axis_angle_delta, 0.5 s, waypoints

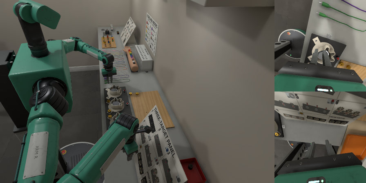R 338 -424 198, 0 0 -100, 15 -99 0, 36. L 418 307 91, 0 0 -100, 100 -1 0, 16. Base. Camera 215 -825 900, 29 73 -62, 94 -34 3

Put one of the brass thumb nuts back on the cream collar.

right position: 0.1 0.0 0.0
left position: 8.2 -5.9 0.2; rotation: 0.00 0.00 -1.00 33.2; gripper: 3.8
base: 0.0 0.0 0.0
